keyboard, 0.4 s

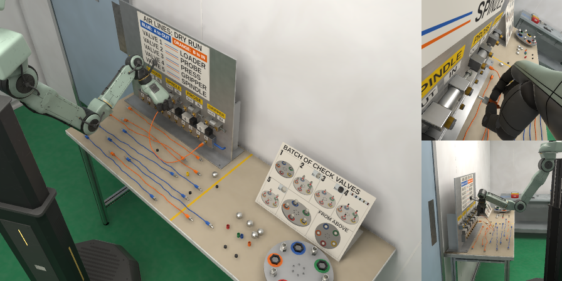R -222 1277 1527, 7 98 17, 70 7 -71, 0, tips 23 43 128, 25 69 131, 8 54 76, -13 52 68. Base. Camera 1464, 0 70 71, 100 0 0

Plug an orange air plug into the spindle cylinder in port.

> d7 r2 w7 k1 thumb -1 -2 1 index 0 0 -1
